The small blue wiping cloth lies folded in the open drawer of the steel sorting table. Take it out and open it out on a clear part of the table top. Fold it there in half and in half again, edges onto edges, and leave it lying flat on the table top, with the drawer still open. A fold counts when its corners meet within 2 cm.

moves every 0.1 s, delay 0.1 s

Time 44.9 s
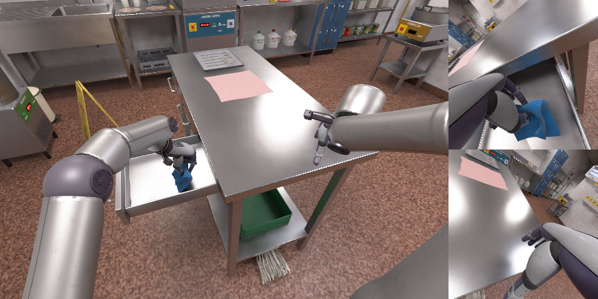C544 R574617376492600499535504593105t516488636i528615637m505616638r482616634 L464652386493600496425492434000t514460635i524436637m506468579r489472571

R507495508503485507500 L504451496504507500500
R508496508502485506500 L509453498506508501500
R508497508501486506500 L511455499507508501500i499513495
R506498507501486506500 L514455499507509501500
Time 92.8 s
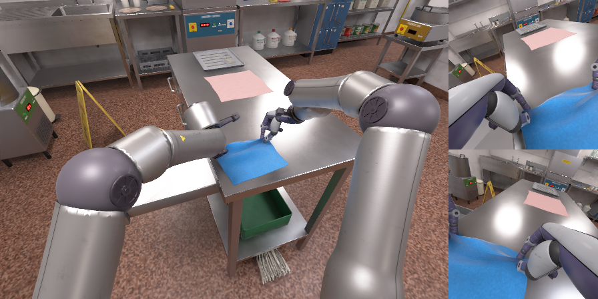C544 R535635406468594486477507597000t517543635i523558636m506532579r489528571 L496633393531595506539493408000t517460636i523444636m506468579r489472570

hold
hold
R501500500t501508497i499493497m500500501r500500501 L498501501t501491497i499508496m500500502r500500501
R500500500t500496500i500506500m500501504r500500508 L499501502t500502500i500494501m500499509r500500508
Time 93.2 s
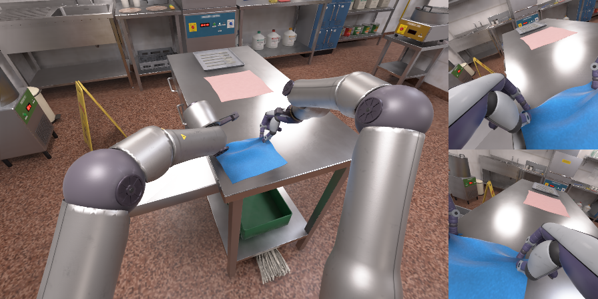C544 R535636406468594486477507597000t517543635i523558636m505532579r489528571 L496633394531595505539493408000t517460636i523444636m505468579r489472571

Rt500481502i502520502m500502510r500500513 Lt500516501i502479502m500497515r500498515
R499500500t500476502i502524502m500502511r500501513 L500501501t499520501i502474502m500498512r500497515
Rm500503510r500503510 Lm500497510
Rm500503509 Lt500508500m500498507r500499504
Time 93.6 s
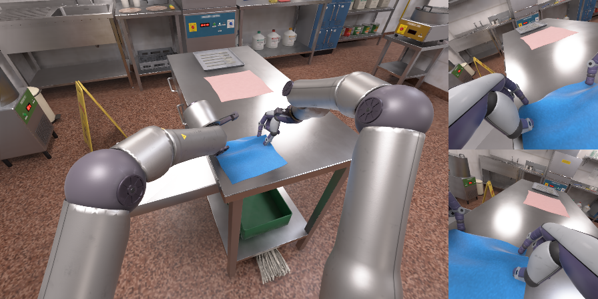C544 R535636406468594486477507597019t517522637i525581638m506535591r489529586 L496633394531595505539493408019t516478637i525419638m505465594r489470587

Rm500502507
hold
Rm500500502
hold
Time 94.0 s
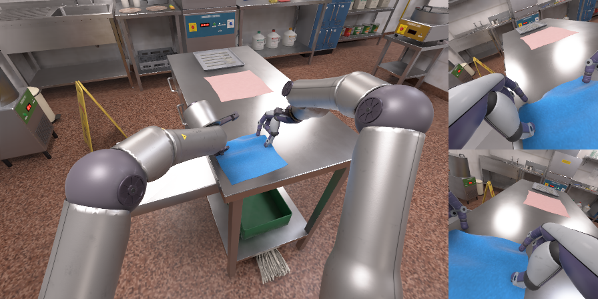C544 R535636406468594486477507597024t517519637i525583638m505537598r489531588 L496633394531595505539493408024t517481637i525417638m505464599r489470588

hold
hold
hold
R500499500 L500499500
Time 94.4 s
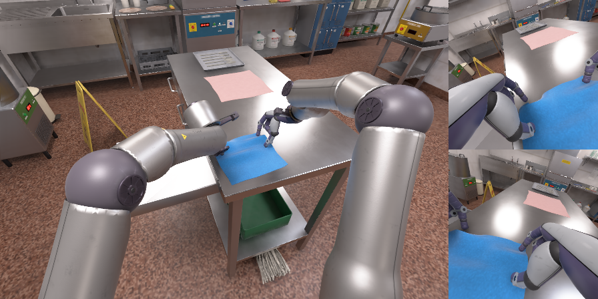C544 R535636406468594486477507597024t517519637i525583638m505537598r489531588 L496633394531595505539493408024t517481637i525417638m506464599r489470588

R500493500 L500493500
R500486499 L501485499
R502478496 L501478495
R504475491 L502475490
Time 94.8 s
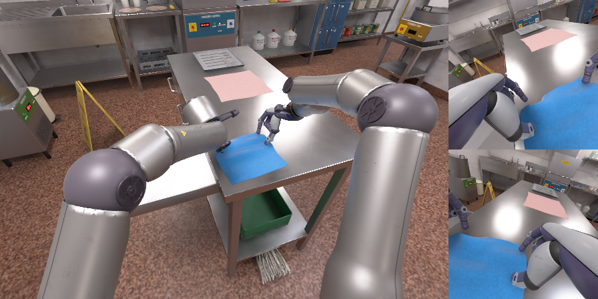C544 R535630405468594486477507597024t517519637i525583638m506537598r489531588 L496628393531595505539493408024t517481637i525417638m506464599r489470588

R506476486 L504476486
R507481484 L504480483500500500500
R506486486 L503486485
R504491490 L502491490
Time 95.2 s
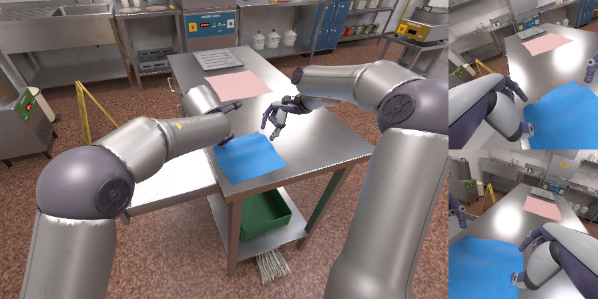C544 R538621399468594486477506597024t517519637i525583638m506537598r489531588 L497619387531595506539493408024t517481637i525417638m506464599r489470588

R502496495 L501496495
hold
L500500500
hold
R501501499 L501501499
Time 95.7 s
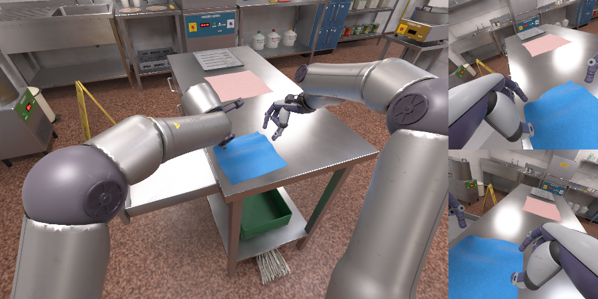C544 R539620398468594486477507597024t517519637i525583638m505537598r489531588 L498618386531595506539493408024t517481637i525417638m506464599r489470588

R503506492501501500500 L505506492501499500500
R506511485502502500500 L509511483
R509516479502502500500 L513516475502498501500
R510521477502502501500 L515521473502497501500
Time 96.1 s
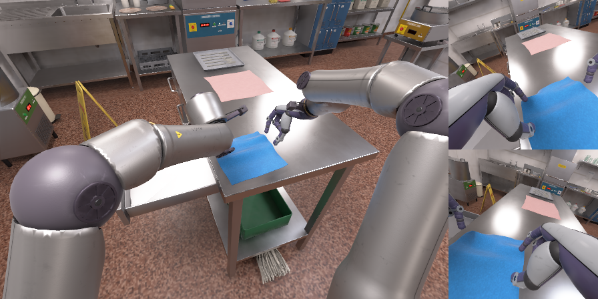C544 R541625392468594489479505598024t517519637i525583638m505537598r489531588 L501623379530595508541495409024t517481637i525417638m505464599r489470588

R509521482502502501500 L513521477
R506520489 L508520484
R502518494501501500500 L504519492
R500516498 L501517498500500500500
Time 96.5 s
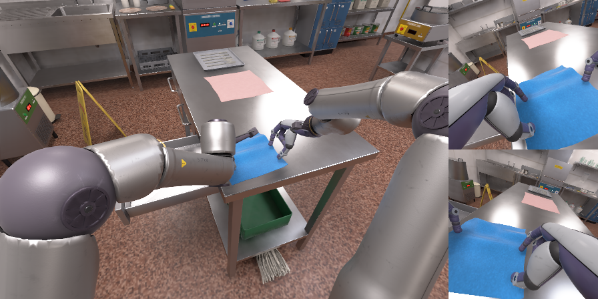C544 R543633387466594492481502598024t517519637i525583638m505537598r489531588 L505631372529595509542496410024t517481637i525417638m506464599r489470588

R500510500 L500511500
hold
hold
Rt498501499
hold
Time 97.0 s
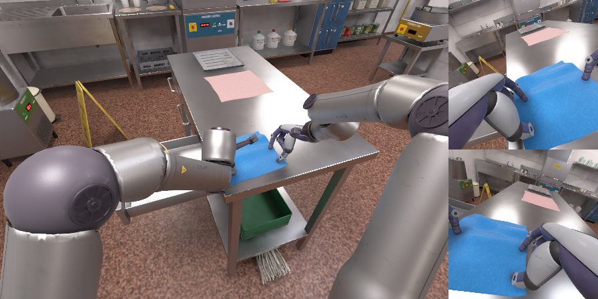C544 R543636387466594492481502598024t518519637i525583638m505537598r489531588 L505634372529595509542496410024t517481637i525417638m505464599r489470588

hold
R500501500t498501500
L500501500
Rt497501500 L500502500
L500503500
R500500499 L500502499
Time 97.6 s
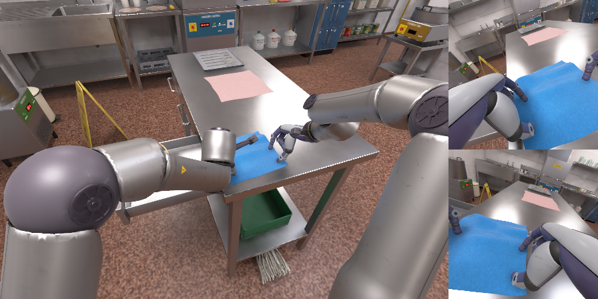C544 R544636387466594492481502598023t517519636i525583638m506537598r489531588 L505635372530595509542496410024t517481637i525417638m505464599r489470588

R501500497 L501502496
R502501493t497500501 L502502492
R503501490t498499501 L504502488
R504501488 L505502486i500501500
